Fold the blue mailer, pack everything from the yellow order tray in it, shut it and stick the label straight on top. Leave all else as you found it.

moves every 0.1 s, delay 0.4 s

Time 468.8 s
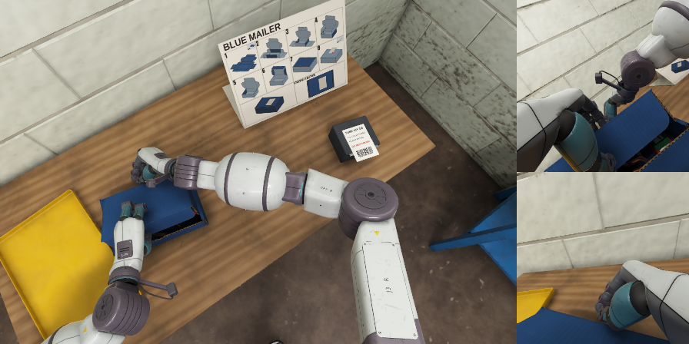C571 R407730324440575472458500591000t521555652i530566655m506562653e561673285 L423709285488588547519548414052t521478653i530405654m505406654e356698154

L500505498
Li500502500
Lt500499500
hold
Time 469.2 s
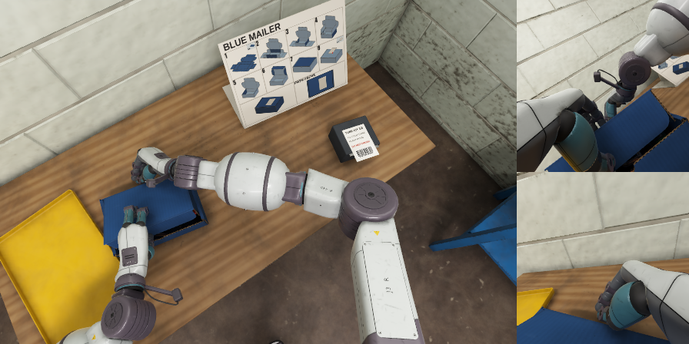C571 R407730324440575472458500591000t521555652i530566655m506562653e561673285 L424712283485583553517555418052t521478653i530405654m505406654e357701150

Lt500500499
hold
Li501502500
hold
hold
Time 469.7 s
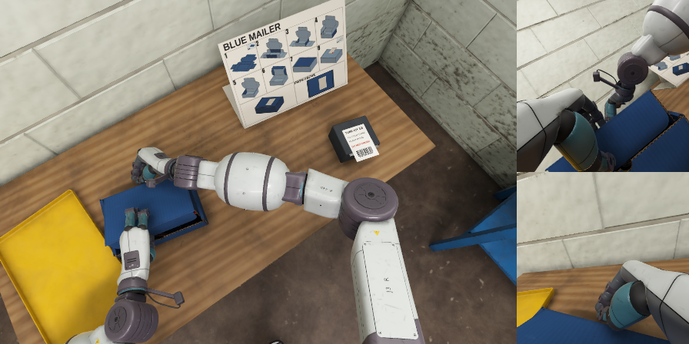C571 R407730324440575472458500591000t521555652i530566655m506562653e561673285 L424713283484582555516558420052t521478654i529405655m505406654e357701148

L500501501i500503500
hold
hold
Lt500498500
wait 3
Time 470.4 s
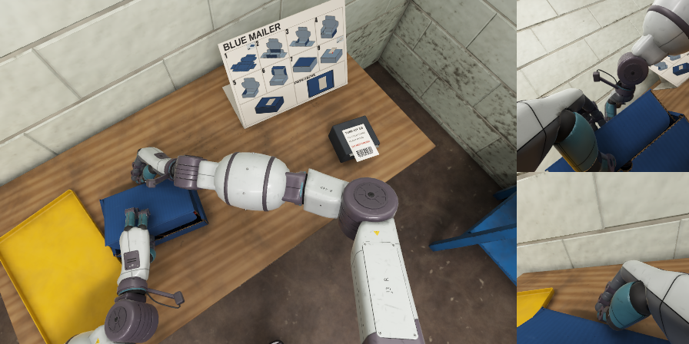C571 R407730324440575472458500591000t521555652i530566655m506562653e561673285 L424713283484582556516558420052t522479653i530406655m505406654e357701148

Lt500497500
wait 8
L501502500497499498500t500497500
L501502499493498496500
L502502498491498495500t500496500
L502502498491499496500
L502503498491498496500m501500500
L502504498491498497500i499504499m501501500
L503505498490498498500e501497515
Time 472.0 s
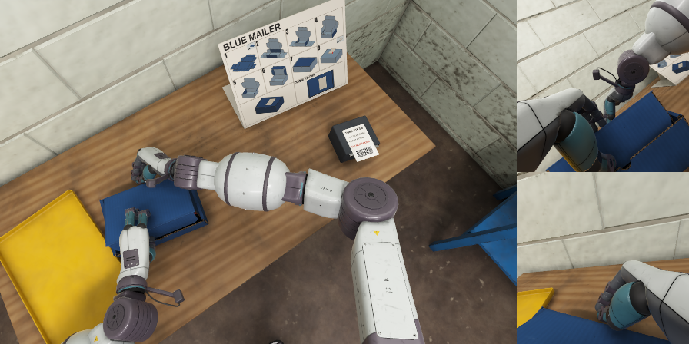C571 R407730324440575472458500591000t521555652i530566655m506562653e561673285 L424713282487586549520550416054t521479653i530405655m505405655e357701151

L503505499491498498500t500502500
L502504499492498498500i500502500
L502505499492498498500m500503500
L501506499493498498500i501501500m500503499
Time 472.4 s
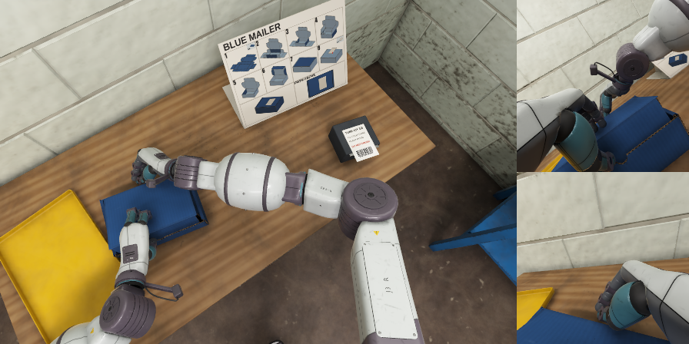C571 R407731324440575472458500591000t521555652i530566655m506562653e561673285 L425715281490592538524540411050t522476653i530406655m506404655e358700154

L501506499493498498500t500501500
L501506499494498498500i501500500m500503499
L501505500494499498500
L501506500494499498500i500499500m500502500
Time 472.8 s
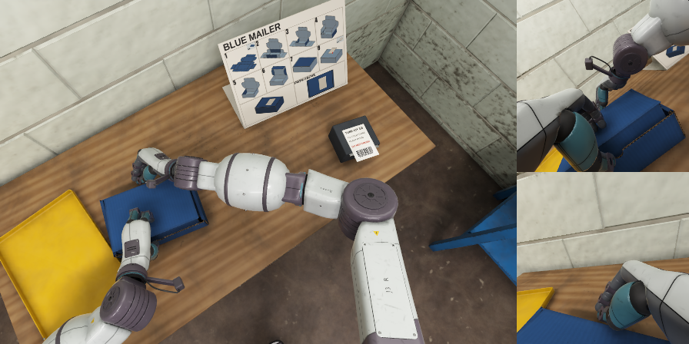C571 R407731324440575472458500591000t521555652i530566655m506562653e561673284 L426717280491596527528529408051t521477653i529408654m506404655e359700160

L500505500495499498500
L500504499497499499500
hold
L500501500
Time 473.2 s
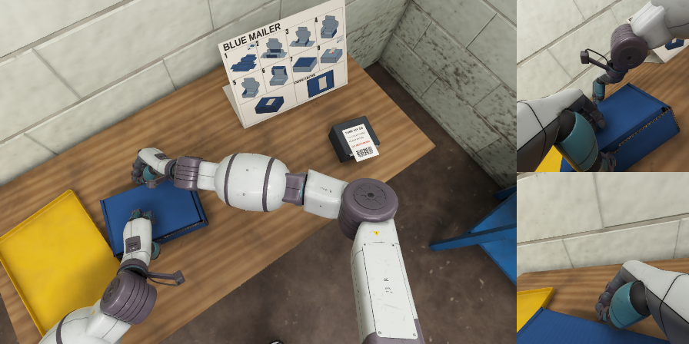C571 R407731324439575472458499591000t520555652i530566655m506562653e561673284 L426719279493598519531520407051t521478653i530407654m506406654e360700163

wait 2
L500502500i500499501e498498500
L500503500
L500503500m499501501
L500503500m500499501
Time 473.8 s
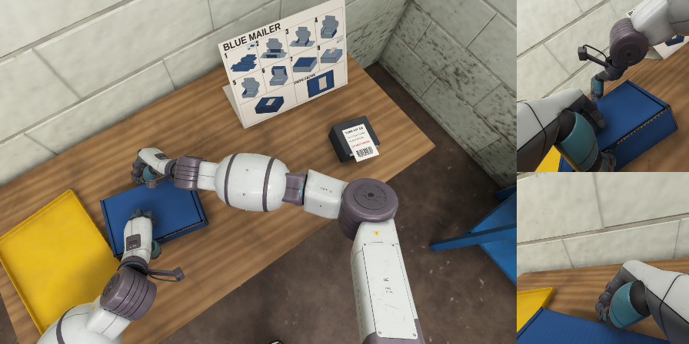C571 R407731324439575472458499591000t520555652i530566655m506562653e561673284 L427720279494599515532516407051t521478653i530406654m506406654e361700164

Li500499500
Lm500498500
hold
Lm500498500
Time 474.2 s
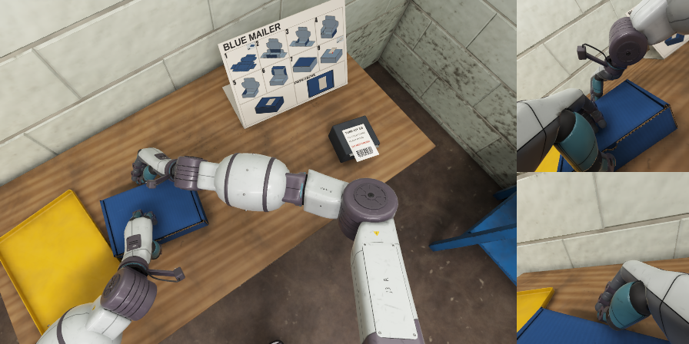C571 R407731324439575472458499591000t520555652i530566655m506562653e561673284 L427721279494599515532516407051t521478653i530406655m506407655e360700164

Li500500499m500498500
hold
hold
hold
hold
hold
hold
Lm500499501
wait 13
R502490505 L499495500t500499500i500499501
R505480511 L499488500t500497500i500503500m500503500
R508474514 L498482501500501500500t500496500i500504500m500505500
R511475512501501500500e510482505 L497482502501503500500t500495500i500505500m500506500
